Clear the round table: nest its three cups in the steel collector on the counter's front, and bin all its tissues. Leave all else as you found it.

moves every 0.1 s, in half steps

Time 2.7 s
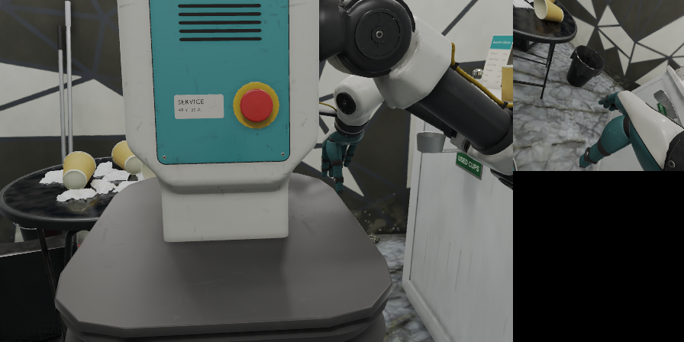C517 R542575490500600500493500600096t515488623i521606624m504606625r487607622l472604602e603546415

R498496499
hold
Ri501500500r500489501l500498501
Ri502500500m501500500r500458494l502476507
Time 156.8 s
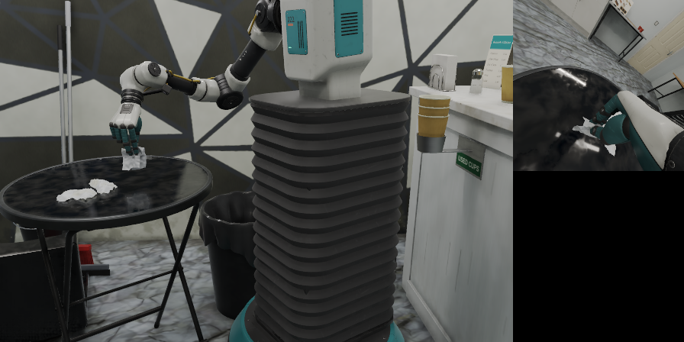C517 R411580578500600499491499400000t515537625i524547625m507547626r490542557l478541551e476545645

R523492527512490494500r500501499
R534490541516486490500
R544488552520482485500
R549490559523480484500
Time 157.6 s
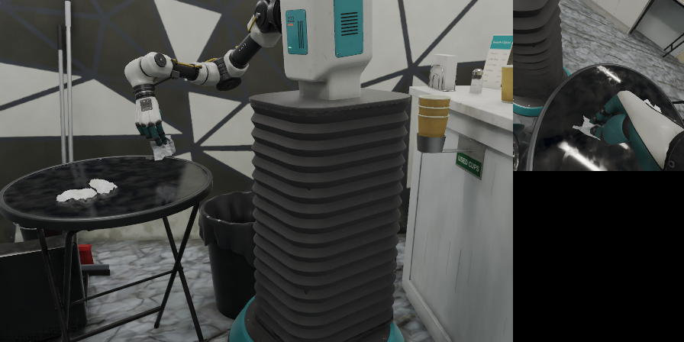C517 R429578601516594529519526405000t515537625i524547625m507548626r490542556l478542551e475531659

R554500562521476479500
R554502562519478478500
R554504564519476480500
R555508565517476479500
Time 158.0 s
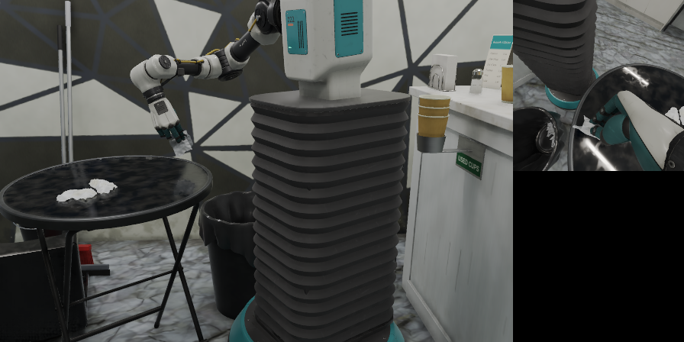C517 R440579615523586546539535415000t515537625i524547625m507548626r490542556l478542551e476523665

R556514567516476477500
R557520570512478475500
R557530570510480476500
R555540571506482478500
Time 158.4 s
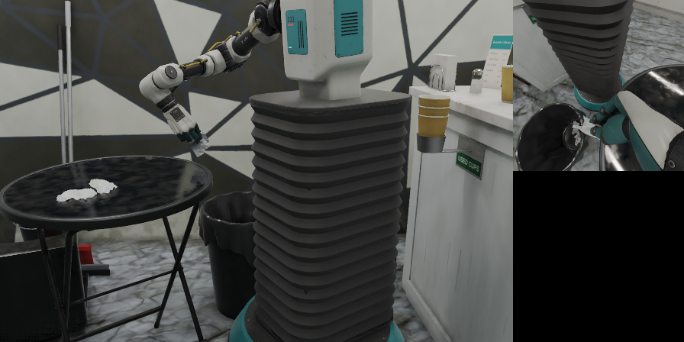C517 R452584631528577557559533426000t515537625i524547625m507548626r490542556l478542551e478518670

R555550571502486481500
R552556567498488486500
R551560569497490488500
R547562567495494491500
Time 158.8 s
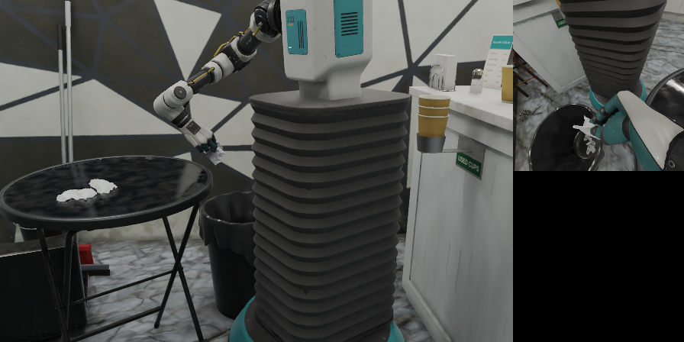C517 R464596646532574560569525432000t515537625i524547624m507548626r490542556l478542551e485518673

R546562567495496496500
R544564566494498499500
R542566565494500504500
R542566565494502508500
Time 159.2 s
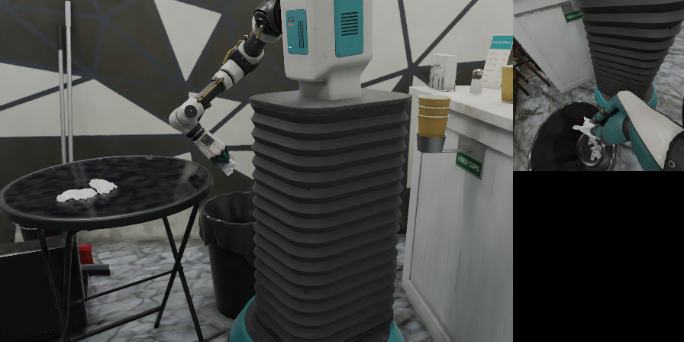C517 R473611661532576557570521432000t515537625i524547624m507548626r490542556l478542551e493521675

R543566563495504511500
R544566561496504513500
R546566560496504513500
R545560558498504514500
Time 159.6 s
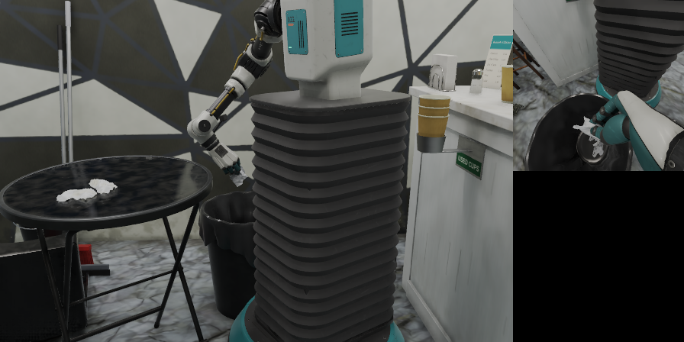C517 R482626675527580553566524429000t515537625i524547624m507548626r490542556l478542551e502524675

R538548545498502513500t504527488i496491496m498490493r500500501l500500501
R526530528497500510500t501503497i501510502m500510499r500499504
R514516513499500506500t500478500i501531502m501531500r500498508l501498505
R505504504t500469500i501532501m500534500r500499505l501498507
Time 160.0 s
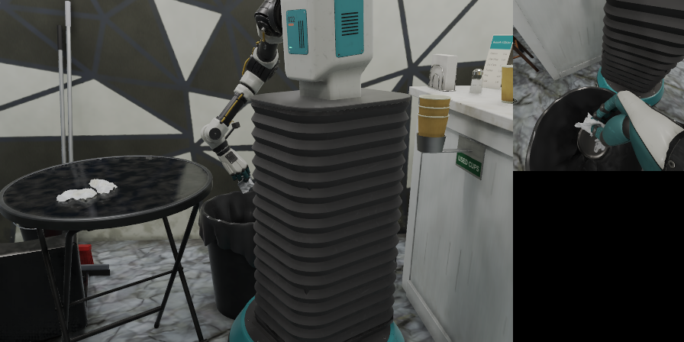C517 R488635682522583552563528428008t515536624i524558627m507559626r490541560l478541553e507526675

Ri500523499m499525499
Rt500487499i499513498m499511499r500500502l500499504
Rr500499503l500500502
Rr500500502
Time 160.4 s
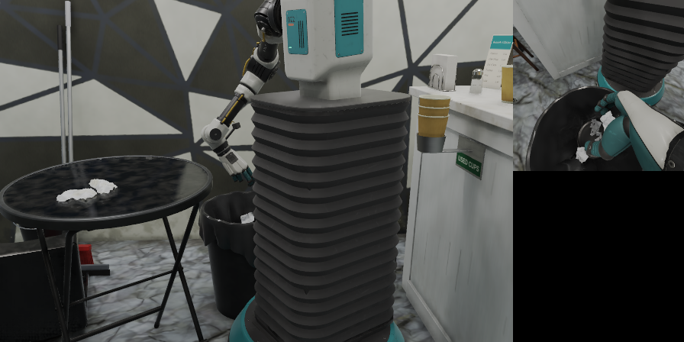C517 R488635682522583552563528428061t515508624i524584625m507585625r490540564l479539559e508527675

Rr500500502
Rr500500501
hold
R496496498
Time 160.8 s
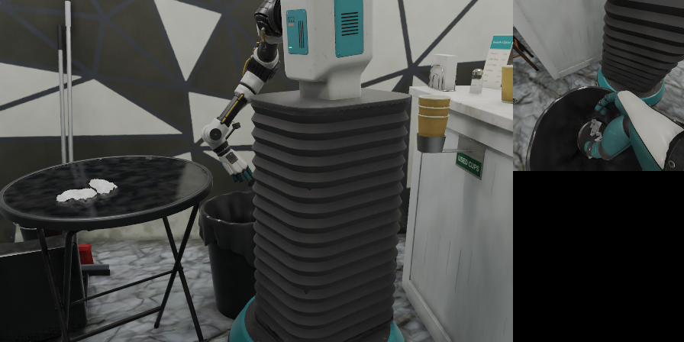C517 R488635682522583552563528428062t515508624i524585625m507585625r490540566l479539560e507526675

hold
hold
hold
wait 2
R500494496
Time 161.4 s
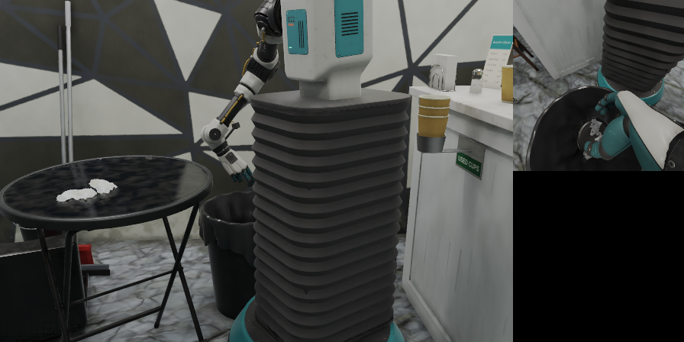C517 R488635682522583552563528428062t515508624i524585625m507585625r490540566l479539560e507527675

R492486489501502498500t500489500i500511500m500511500
R481476480501502494500
R465458463503504490500t500492500
R454442449504506487500
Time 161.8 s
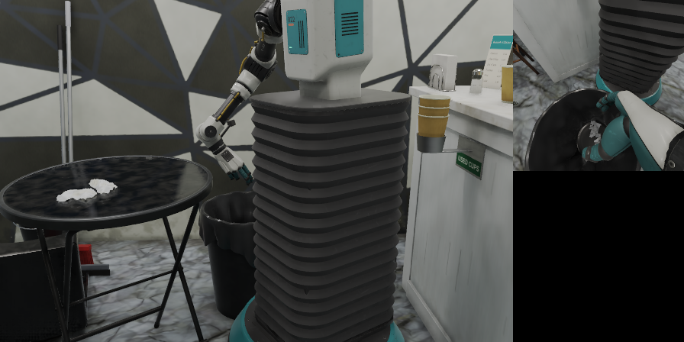C517 R484630678526581552563526427082t515498624i524596625m507595625r490540566l479539560e504525675

R450432442505506485500
R448426437503508484500
R451422436505506485500
R451420436507506486500
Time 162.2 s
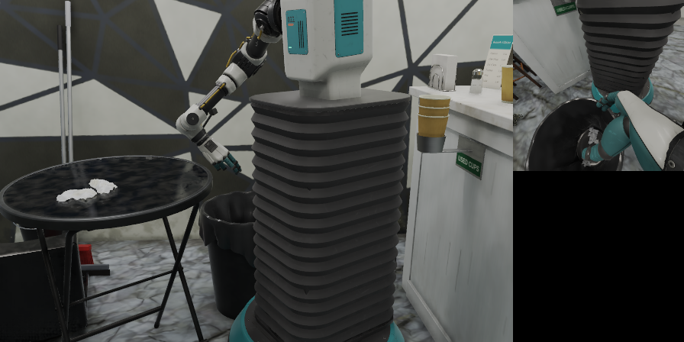C517 R473615665537576553562522425083t515497624i524596625m507596625r490540566l479539560e493521675

R451424436505506489500
R450428434503506495500
R451432432503506499500
R449434426501508503500
